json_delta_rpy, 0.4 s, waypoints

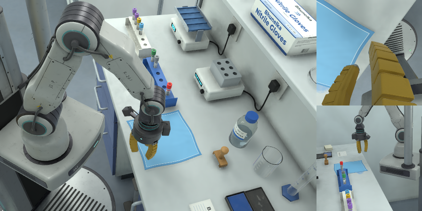R 343 127 86, -1 0 -100, 3 -100 0, 35. Camera 528 -373 929, -21 62 -75, 88 45 13

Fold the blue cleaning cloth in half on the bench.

{"arm": {"position": {"x": 31.2, "y": -24.7, "z": -44.6}, "rotation": {"roll": 0.4, "pitch": -0.4, "yaw": 0.7}, "grip": 0.34}}
